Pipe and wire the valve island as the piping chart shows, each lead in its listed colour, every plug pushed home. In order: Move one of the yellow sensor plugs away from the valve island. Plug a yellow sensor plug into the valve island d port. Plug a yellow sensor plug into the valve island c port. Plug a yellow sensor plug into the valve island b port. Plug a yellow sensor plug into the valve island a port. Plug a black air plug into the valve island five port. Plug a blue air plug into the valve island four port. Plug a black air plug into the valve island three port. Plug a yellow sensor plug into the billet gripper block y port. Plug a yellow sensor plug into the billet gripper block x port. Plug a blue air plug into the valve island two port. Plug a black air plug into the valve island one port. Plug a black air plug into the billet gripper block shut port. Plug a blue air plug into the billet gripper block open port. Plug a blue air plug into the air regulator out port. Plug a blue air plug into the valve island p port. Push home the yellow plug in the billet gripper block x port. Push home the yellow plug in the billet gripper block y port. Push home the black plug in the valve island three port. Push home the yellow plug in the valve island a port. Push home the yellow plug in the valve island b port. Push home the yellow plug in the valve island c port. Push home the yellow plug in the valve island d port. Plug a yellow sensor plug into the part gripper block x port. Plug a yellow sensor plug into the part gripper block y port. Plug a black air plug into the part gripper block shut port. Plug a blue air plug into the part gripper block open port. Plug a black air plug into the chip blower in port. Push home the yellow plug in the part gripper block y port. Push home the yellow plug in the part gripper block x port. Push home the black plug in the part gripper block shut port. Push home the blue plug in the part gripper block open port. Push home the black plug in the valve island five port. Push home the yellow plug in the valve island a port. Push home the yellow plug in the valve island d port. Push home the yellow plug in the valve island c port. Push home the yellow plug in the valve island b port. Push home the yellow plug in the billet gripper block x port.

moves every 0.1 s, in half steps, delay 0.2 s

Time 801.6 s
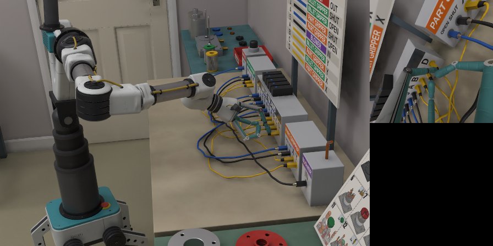C527 R562707633584554502446584495016t500513694i513507646m486508646e428647578

R513500502t500470511
R506500502t500469511
R496498499t500469511
R487494498t500472509
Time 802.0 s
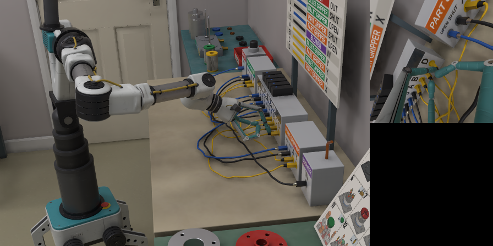C527 R562708633584554502446584495015t500510695i513507646m486508646e428647578

R483486503t500474509
R482480512t500477507
R477486530t500511497
R482490545t500518495
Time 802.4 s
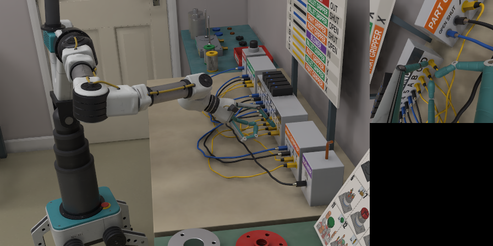C527 R560707633585553503447585495020t500482705i513507646m486508646e425647577

R489500548t500517495
R496510538
R498516521
R502518511
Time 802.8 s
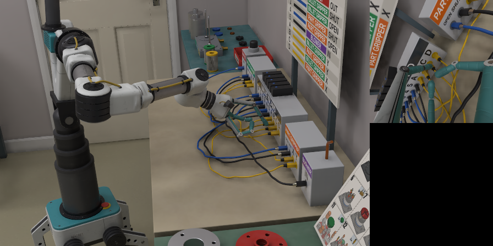C527 R557706640585552502448585495009t500499700i513507646m486508646e427648577

R508512503
R512504501
R513496502
R515494503
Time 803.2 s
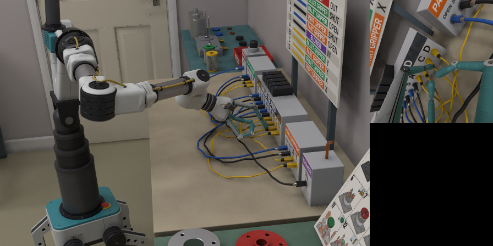C527 R558709642585552502448585495008t500500699i513507646m486508646e430647578

R518494502
R521494502t500495503
R521492502
R523494501t500490504
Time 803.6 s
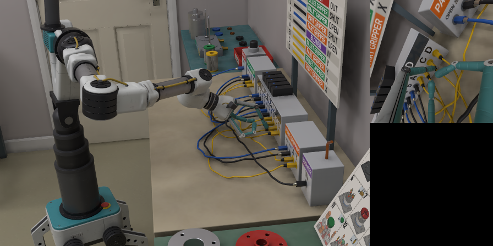C527 R560709642585553502447585495012t500507696i513507646m486508646e432647579

R523494501t500488505
R522496500
Rt500481509
Rt500479510
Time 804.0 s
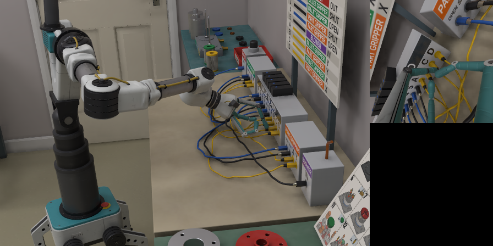C527 R562707642585553502447585495017t500513693i513507646m486508646e433647579

R516500501t500477511
Rt500475512
Rt500474512
Rt500473511
Rt500475510
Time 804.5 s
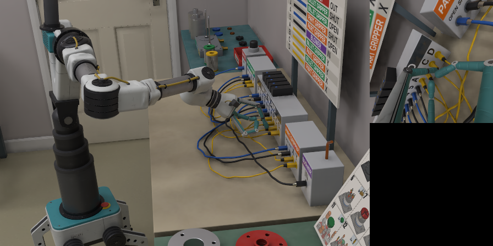C527 R562707642584554502447584495017t500514694i513507646m486508646e433647579

R519500501t500474510
R513500502t500473510
R506500499t500472510
R496500499t500472510
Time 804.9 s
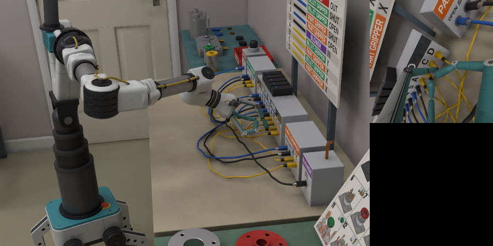C527 R561707642584554502446584495016t500513694i513507646m486508646e433647579

R487496501t500472509
R482488505t500473509
R481480511t500476507e481508492
R480486530t500504499
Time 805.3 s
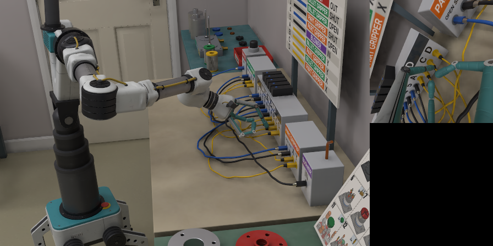C527 R559708642584553502447584495009t500498700i513507646m486508646e431647579

R483490544t500517495
R489500548t500517495
R496510538t500510497
R498516521
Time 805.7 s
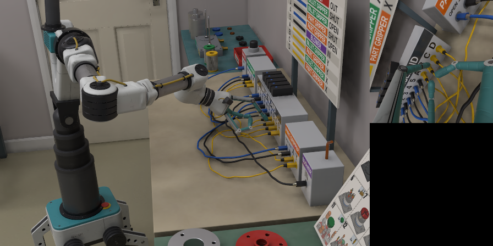C527 R557706647585552503448585495012t500494701i513507646m486508646e431648579

R502516511
R507512504
R512504503
R513498502
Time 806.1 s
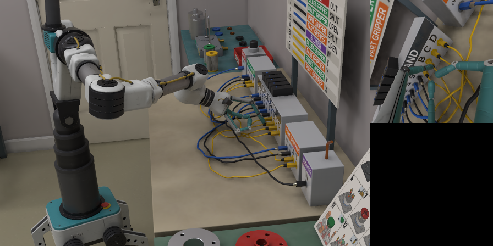C527 R557709650585552502448585495008t500500700i513507646m486508646e435647580

R516494501
R518494502
R521492502t500495503
R521492502t500492504
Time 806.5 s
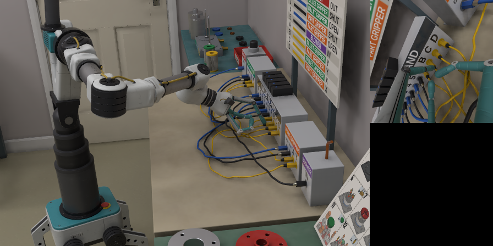C527 R559709651585553502448585495011t500505697i513507646m486508646e437647581

R523494501t500490505
R523494501
R523496501t500486506
hold
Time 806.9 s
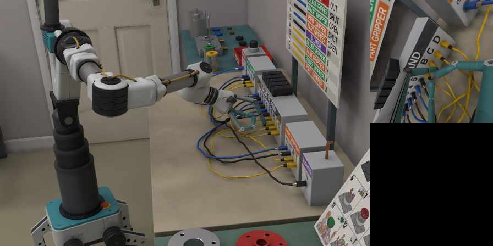C527 R560708651585553502447585495016t500512694i513507646m486508646e439646582

Rt500480509
Rt500477511
Rt500475511
Rt500473512
Rt500473512
